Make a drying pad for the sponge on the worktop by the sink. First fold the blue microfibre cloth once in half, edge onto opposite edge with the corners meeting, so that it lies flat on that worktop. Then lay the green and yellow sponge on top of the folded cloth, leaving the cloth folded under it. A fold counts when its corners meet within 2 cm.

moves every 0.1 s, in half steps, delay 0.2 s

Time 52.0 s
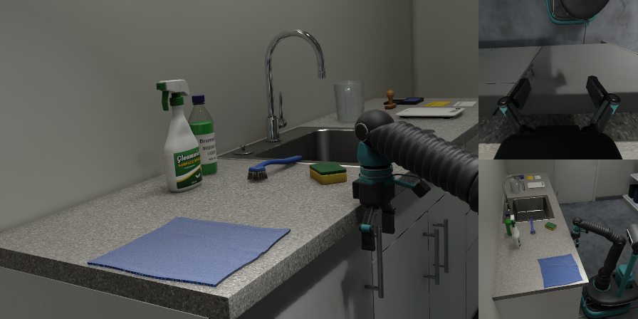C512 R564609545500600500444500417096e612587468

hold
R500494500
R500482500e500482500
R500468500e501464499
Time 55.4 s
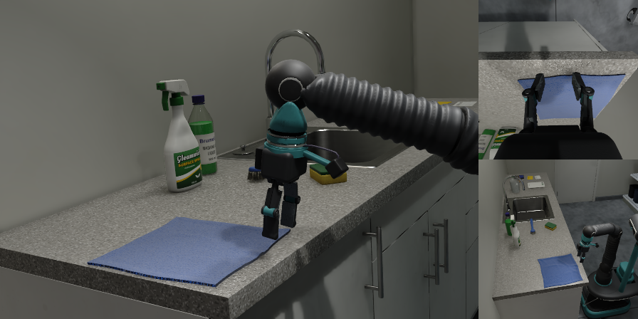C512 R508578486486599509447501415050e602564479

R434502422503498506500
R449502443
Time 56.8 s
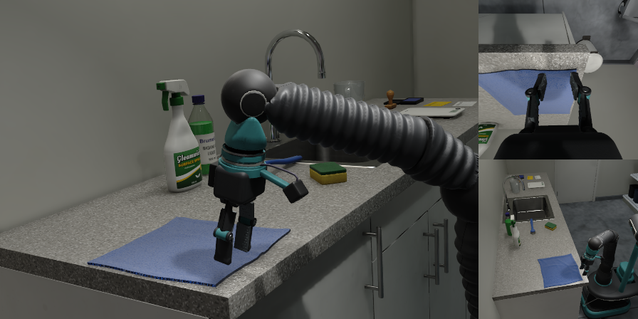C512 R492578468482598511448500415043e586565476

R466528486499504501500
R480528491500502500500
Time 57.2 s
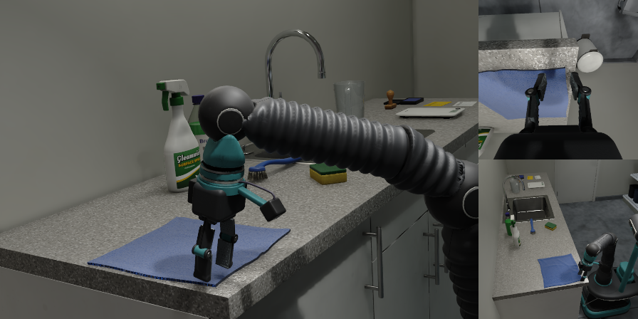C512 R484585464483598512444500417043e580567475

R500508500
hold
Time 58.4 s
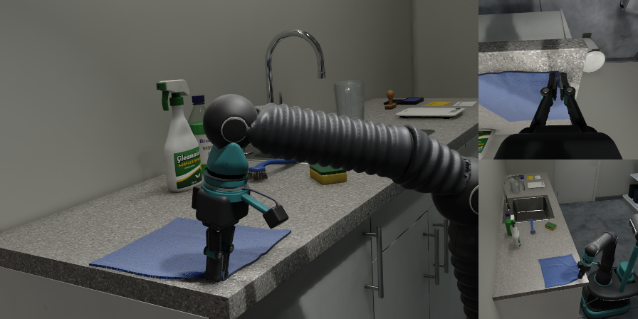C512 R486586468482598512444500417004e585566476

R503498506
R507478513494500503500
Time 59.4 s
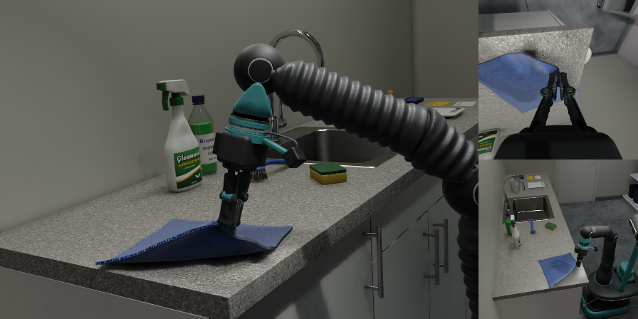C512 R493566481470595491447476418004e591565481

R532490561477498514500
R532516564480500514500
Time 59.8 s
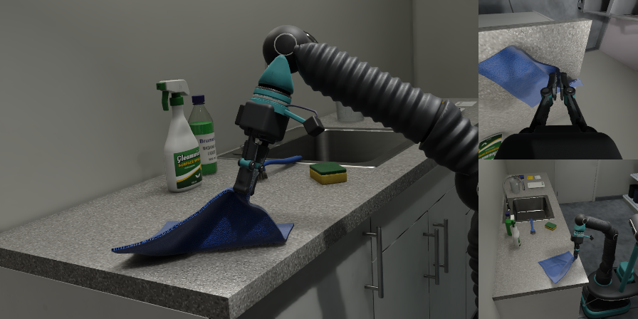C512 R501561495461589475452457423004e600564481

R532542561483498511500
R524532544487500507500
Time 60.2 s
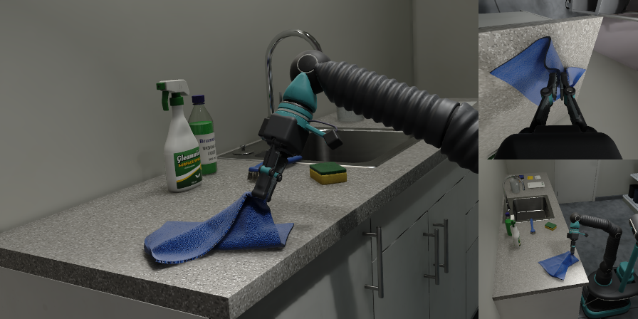C512 R508569508453581463457443429004e606564478

R503504506499500501500
hold
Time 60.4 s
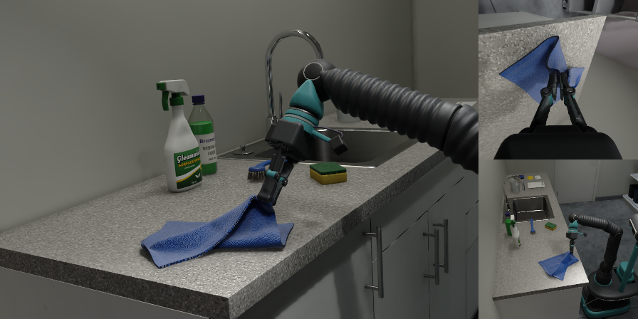C512 R509571510453579462458442430004e607564478

hold
hold
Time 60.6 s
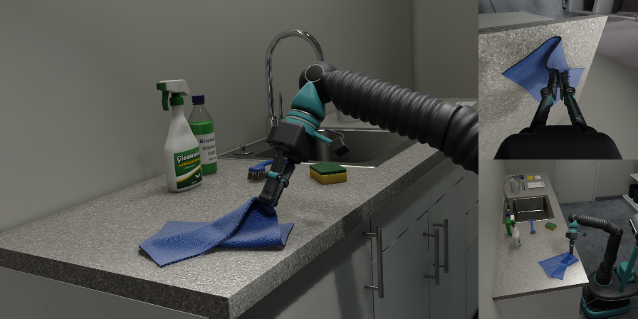C512 R509571510452579462458441430004e607564478

R507502513496484501500
R517506526491470503500
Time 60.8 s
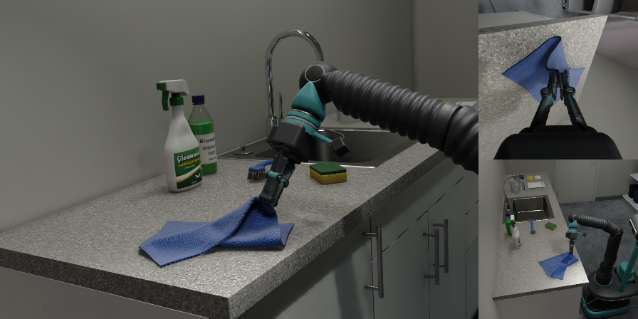C512 R509571510452579462458441430004e607564478

R520510534490466504500
R520512531491470503500
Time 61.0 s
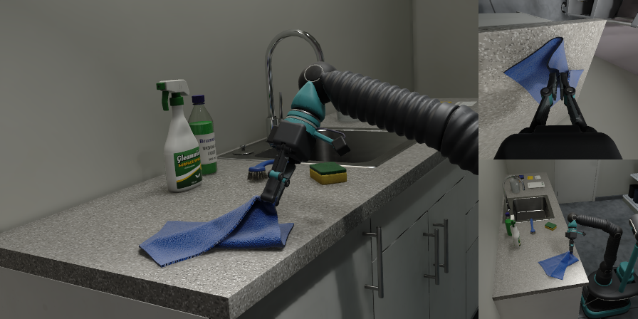C512 R511572513456578455466439428004e604564480

R515524530496478501500
R513534527497488500500
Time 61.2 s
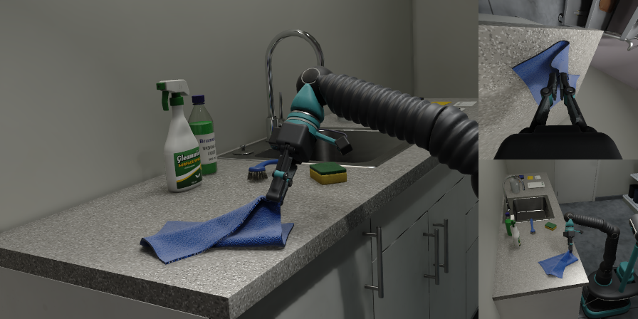C512 R513573516460576448475437427004e600564484

R513540524
R510542524500498500522
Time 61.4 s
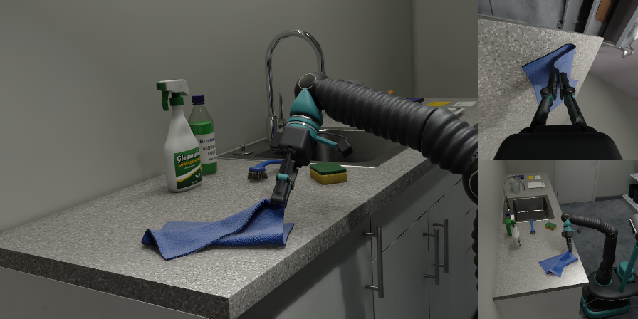C512 R515576519463575445479436426004e599564485

R506526514
hold
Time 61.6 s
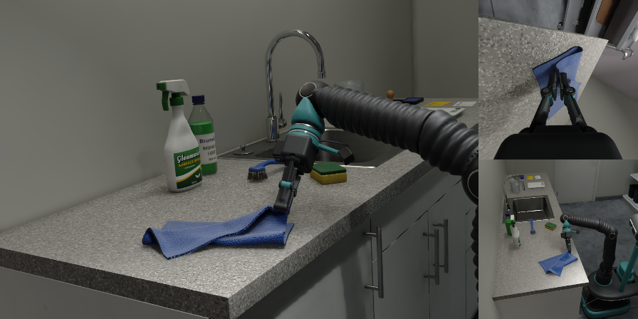C512 R516582522463575444480435426004e599564485

hold
R500500500
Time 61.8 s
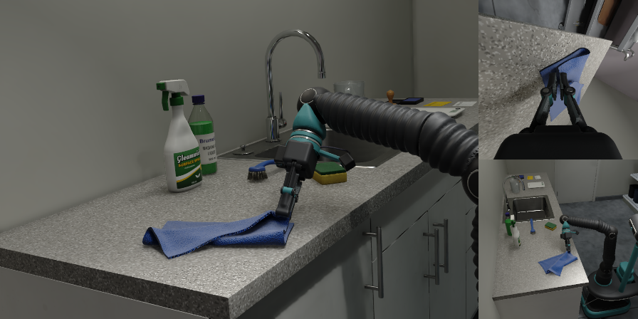C512 R516582523463575445480435426004e599564485

hold
hold
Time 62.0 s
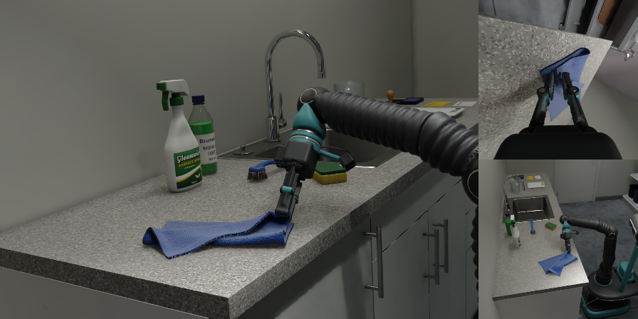C512 R516582523463575445480436426026e599564485

hold
R501496501500500500512
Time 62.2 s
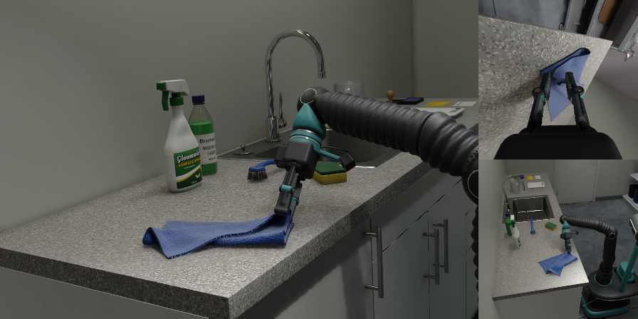C512 R516582523463575445480436426026e599564485

R508478511
R513460521503498500510
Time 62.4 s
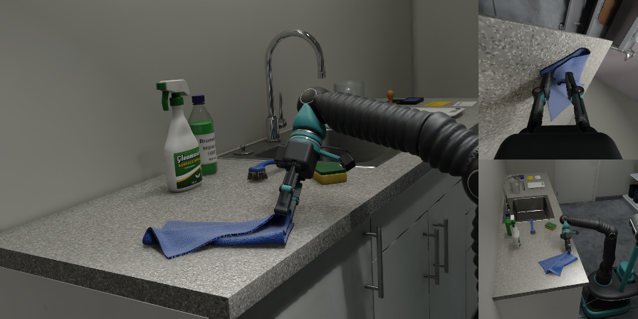C512 R516582523463575445480436426034e599564485

R500458514506494500500
R482466498511488500500
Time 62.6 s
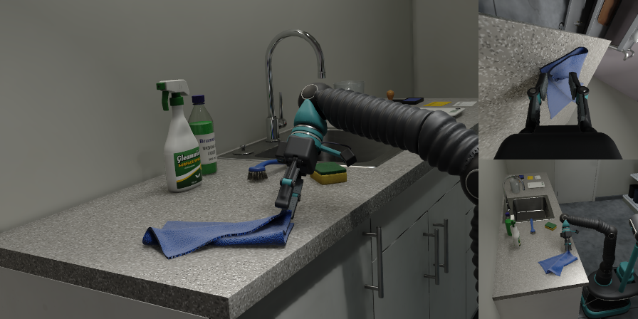C512 R517578525464575445480436425044e598564487

R460476483517480503500
R448484470521476504500
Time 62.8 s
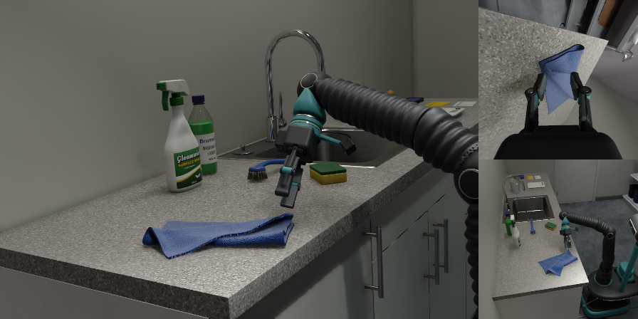C512 R516574525466578447483439422044e596565489

R442490464523476503500
R442492464524474504500
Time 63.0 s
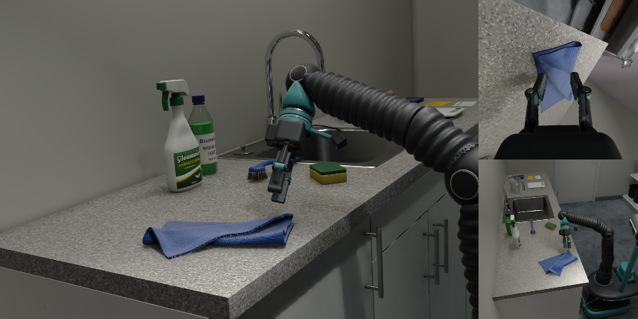C512 R510572522469581450491446417044e592565491

R441496466524474504500
R442500464523476503500
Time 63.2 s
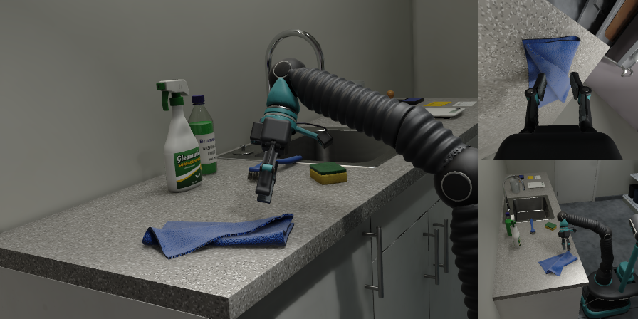C512 R504571518473585455500454411044e588566492

R441504466521476504500
R441508466521474504500
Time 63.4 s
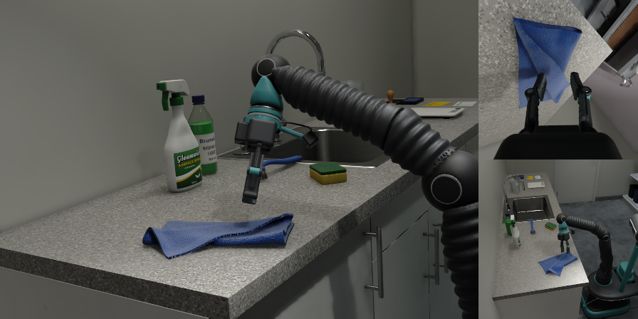C512 R497571514476589461509462408044e583567493

R442510467524474504500
R444510466524476504500
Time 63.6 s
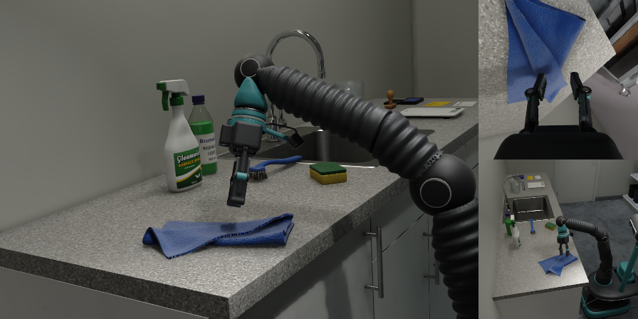C512 R491572511479592466519469407044e577568493

R442510464523476503500
R441512466523476503500
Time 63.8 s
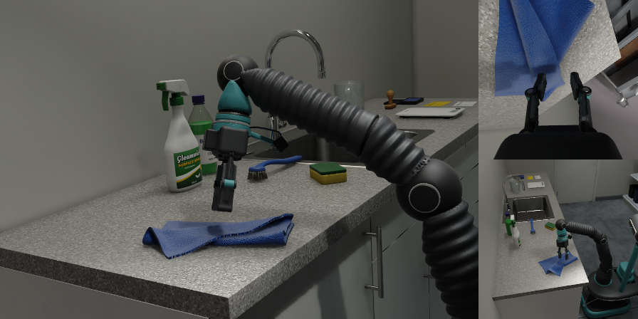C512 R485573507480594473528479406044e572570493

R439512467524474504500
R445508467521476504500
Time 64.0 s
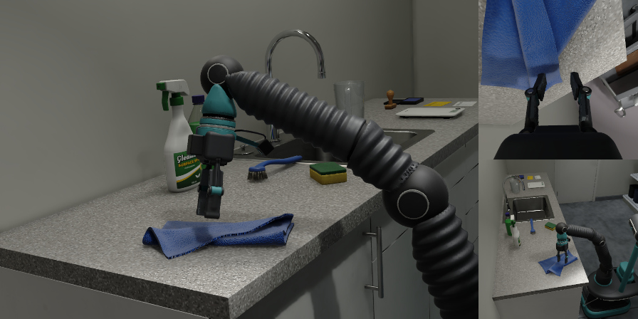C512 R478574503482596479537487408044e565572492

R459508476514482503500
R475504486510490501500
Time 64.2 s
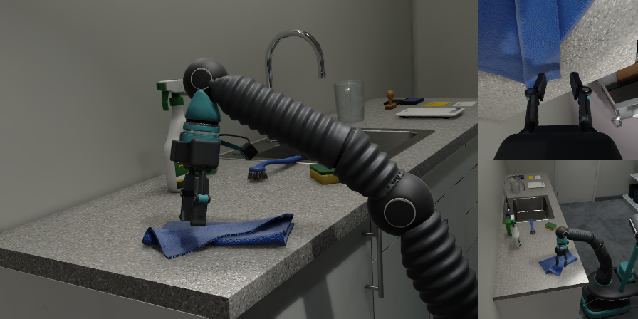C512 R472575500482597486545495411044e559575490

R489502494506494503500
R494502497
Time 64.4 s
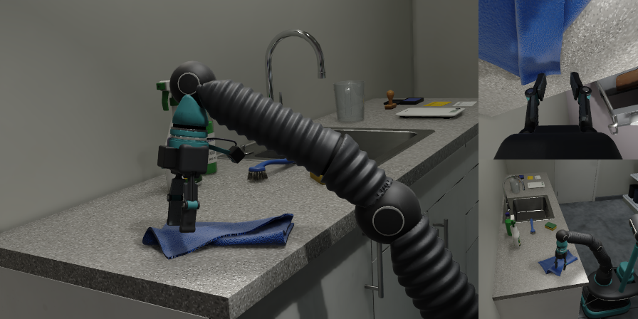C512 R469576498482598489549499413044e555577489

R500498500500500500500
hold
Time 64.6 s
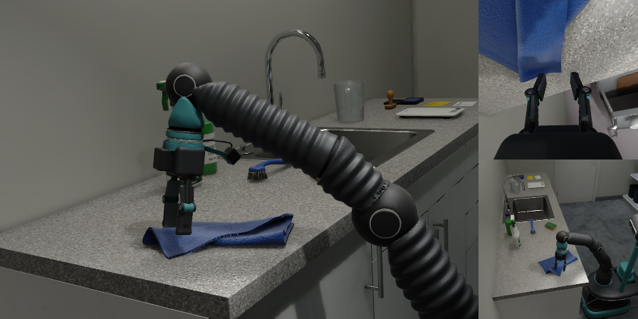C512 R469576498482598490550500414044e555577489

hold
hold
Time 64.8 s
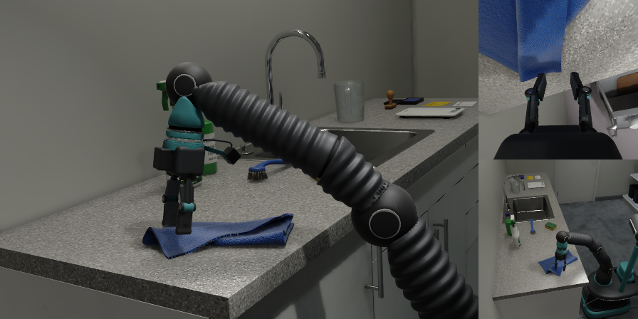C512 R468576498482598490550500413044e554577489

R494520497
R490540493500502500500
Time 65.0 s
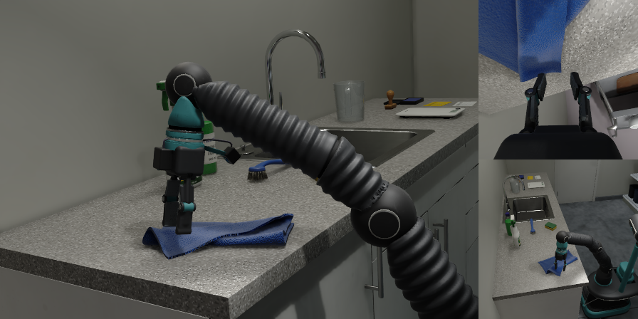C512 R468576498482598490550500413044e554577489

R492544494
R496534499
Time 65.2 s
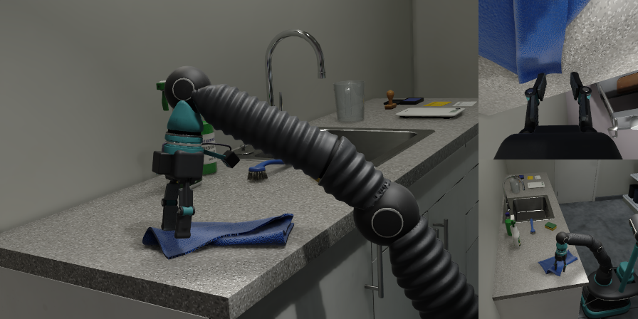C512 R467580497482598490550500413044e557575488

R499526499
R500522500
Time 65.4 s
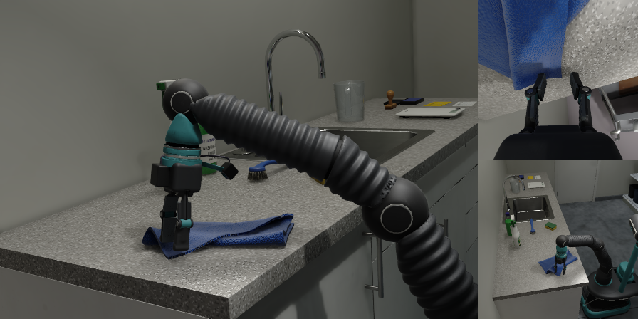C512 R467584497482598490549500413044e560574488

R500512500
hold
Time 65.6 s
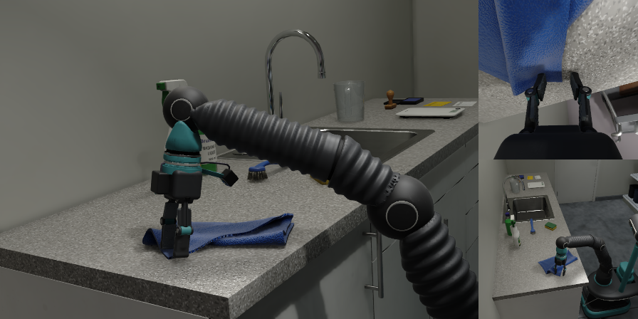C512 R467586497482598490549500413044e562573487

R500506500
hold
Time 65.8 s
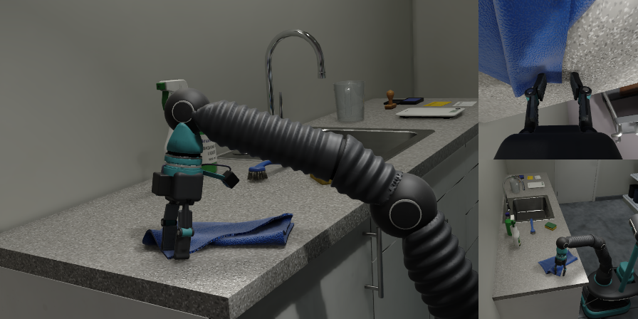C512 R467586497482598490549501413044e562573487

R499506501499502499485
R496506507
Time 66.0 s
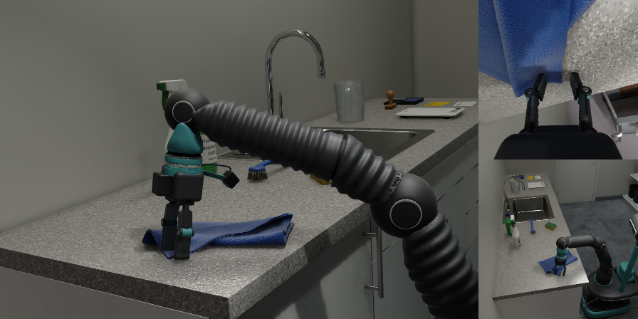C512 R467586497481598490549501413044e562573487

R491506511499500499470
R491504514
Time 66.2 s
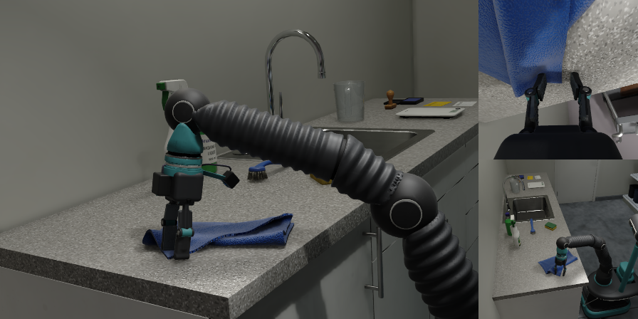C512 R466587497482598491549501413044e562573487

R491506514499500499464
R491506511
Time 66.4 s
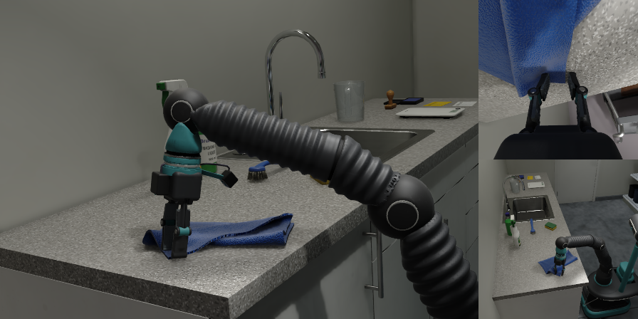C512 R466586499481598491549501413018e560574488

R490508513
R493506510
